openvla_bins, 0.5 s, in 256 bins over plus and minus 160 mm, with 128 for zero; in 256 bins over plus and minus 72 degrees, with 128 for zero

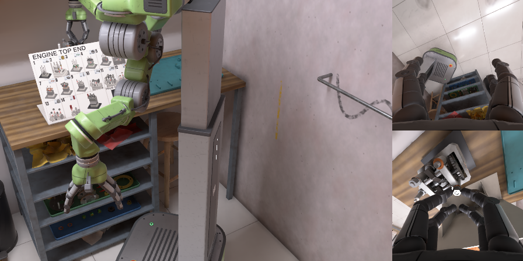R -550 -423 2021, -1 92 39, 100 -2 7, 14, tips 19 -16 147, 18 14 147, -18 10 147, -18 -10 147. L -295 209 1246, -3 84 54, -99 6 -13, 126, tips 18 74 147, 18 -74 147, -18 -74 147, -18 74 147. Base. Camera 1782, 2 -84 -54

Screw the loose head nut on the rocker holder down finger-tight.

123 128 128 127 162 149 0 128 146 119 128 102 113 128 104 113 128 152 113 128 128 128 128 128 128 255 128 128 128 128 128 128 128 128 128 128 128 128 128 128 128
